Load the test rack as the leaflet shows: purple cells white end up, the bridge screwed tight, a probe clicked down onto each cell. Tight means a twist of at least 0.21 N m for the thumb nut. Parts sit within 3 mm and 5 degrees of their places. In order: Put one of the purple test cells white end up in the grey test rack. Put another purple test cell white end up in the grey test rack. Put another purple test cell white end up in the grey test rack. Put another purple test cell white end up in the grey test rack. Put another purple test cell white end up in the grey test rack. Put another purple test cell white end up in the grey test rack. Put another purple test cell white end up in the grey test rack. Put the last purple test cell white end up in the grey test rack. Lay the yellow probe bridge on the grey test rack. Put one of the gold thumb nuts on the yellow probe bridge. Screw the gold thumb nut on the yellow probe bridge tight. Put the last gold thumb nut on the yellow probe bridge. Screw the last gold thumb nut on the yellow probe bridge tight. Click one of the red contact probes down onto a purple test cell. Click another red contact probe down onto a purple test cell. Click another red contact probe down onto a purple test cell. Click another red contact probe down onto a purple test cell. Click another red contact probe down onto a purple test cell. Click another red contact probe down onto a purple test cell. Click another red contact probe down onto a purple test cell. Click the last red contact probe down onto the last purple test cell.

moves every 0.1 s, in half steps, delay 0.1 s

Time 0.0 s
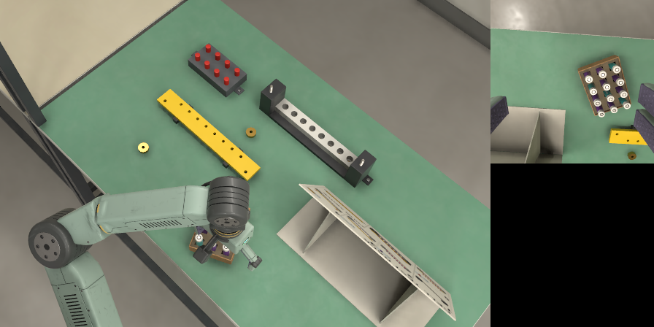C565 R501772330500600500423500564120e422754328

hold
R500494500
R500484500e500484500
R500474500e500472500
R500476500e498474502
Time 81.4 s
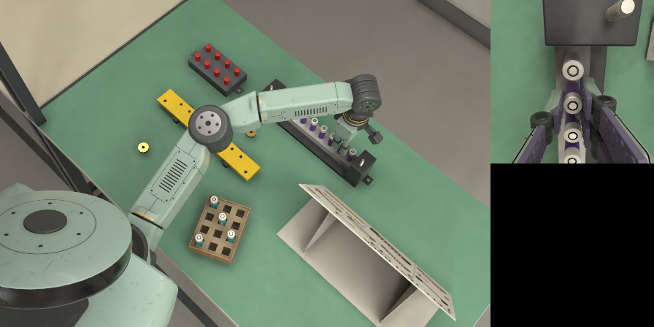C565 R578823418500600500431500428016e491777401

hold
hold
hold
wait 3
R489472502500500500540
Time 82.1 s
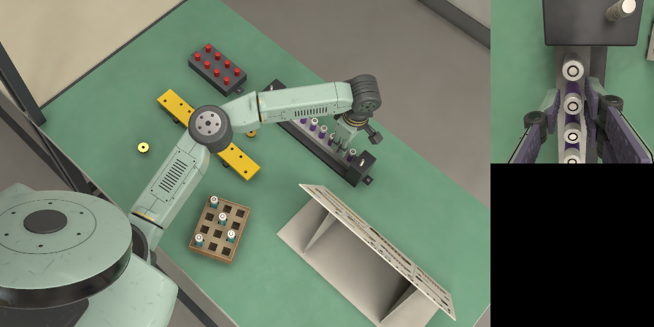C565 R578823418500600500431500428025e491777401

R473448505500500500540
R443446511500500500540
R418466514500500500539
R403482517
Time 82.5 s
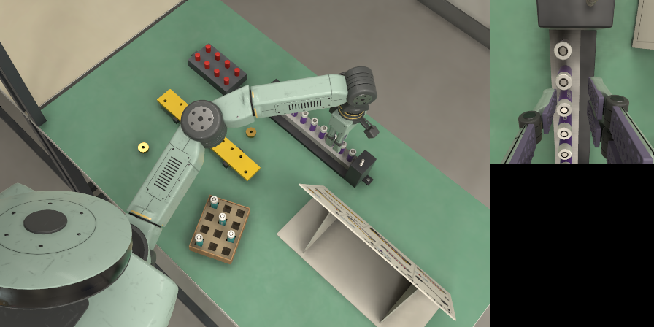C565 R569814419500600500431500427040e480772406

R394492517
R392498517
R396500518
R396500518
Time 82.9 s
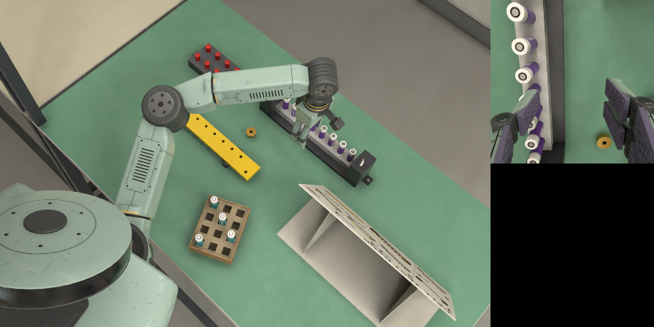C565 R547813423501600501431501428068e456770412

R396500518
R394500517e403512507
R394498517
R394500517
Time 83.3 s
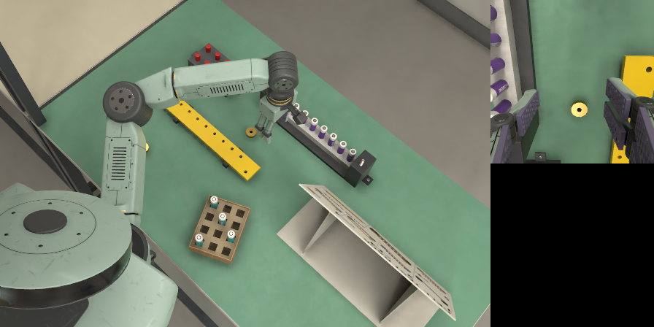C565 R525812426501600500431501428068e435772413

R396500518e404490480
R394500517e402476470
R394502517e407484467
R399514516e412508470
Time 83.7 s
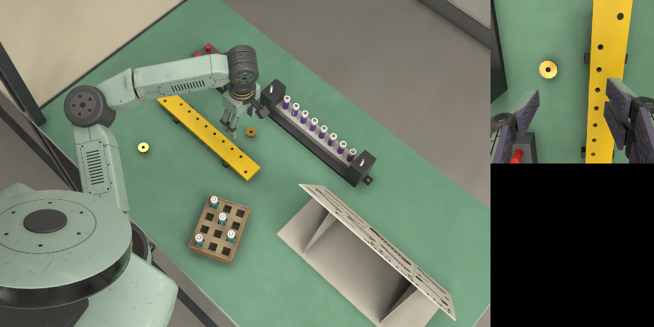C565 R502812429500600501431501428068e414769407

R411532514e423528476
R439546510
R471550504
R491536502
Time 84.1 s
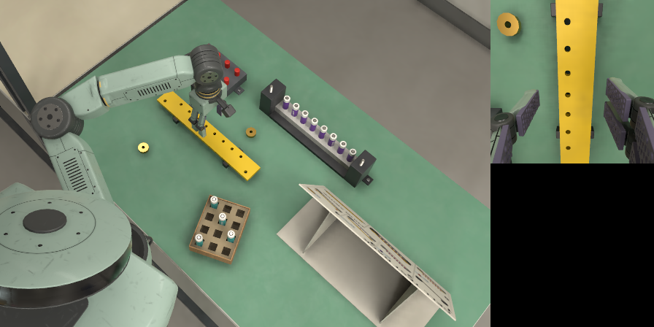C565 R486819431501600500431500428068e402775403

R498516502
hold
hold
R500518500500500500496
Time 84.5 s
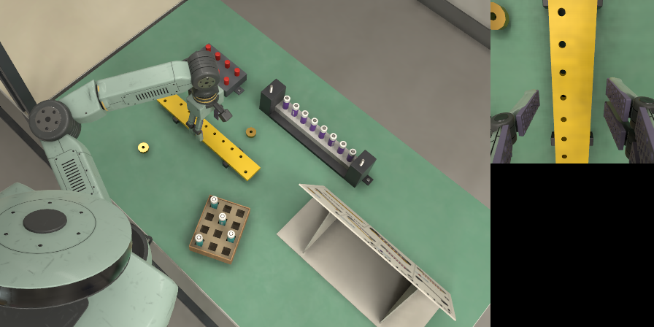C565 R486823432500600500431500428068e401776403

R500536500
R500546500
R500542498
R500536498
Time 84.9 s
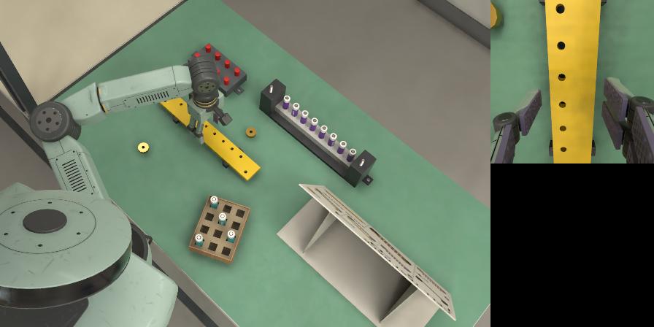C565 R486830432500600500431500428064e401780404

R500530500
R500518500
hold
hold
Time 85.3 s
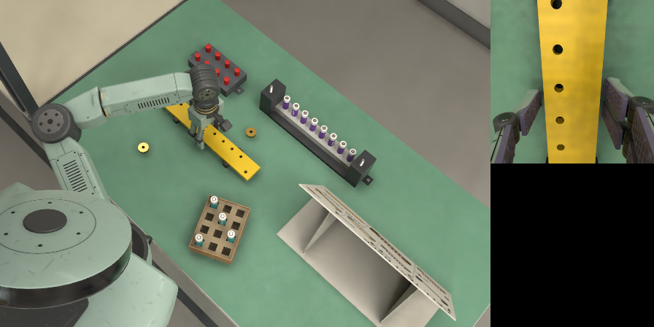C565 R486835432500600500431500428064e400782404

R500500500500500500460
R500500500500500500460
R500500500500500500460
R500500500500500500460
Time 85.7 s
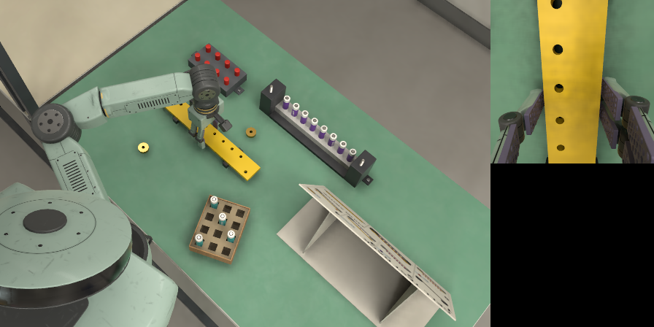C565 R486835432500600500431500428051e400782404

R500500500500500500460
R500500500500500500490
R500500500500500500490
R500500500500500500490
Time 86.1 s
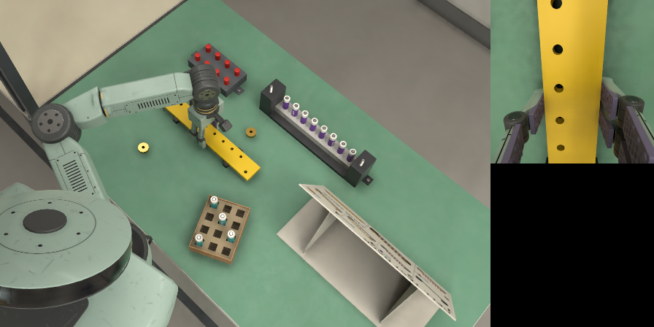C565 R486835431500600500431500428051e400782404

hold
hold
R500470500
R504440501
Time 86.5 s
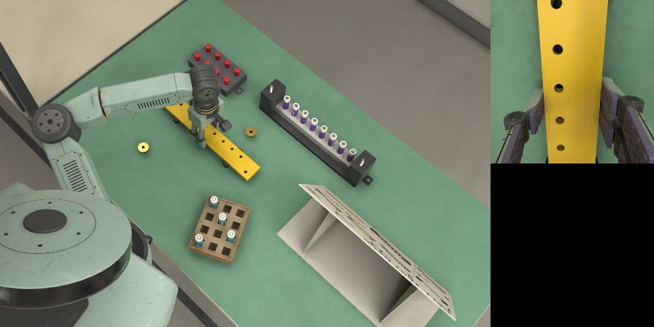C565 R486834432500600500431500428051e400782404

R523418499
R547416497
R574430499
R592446498
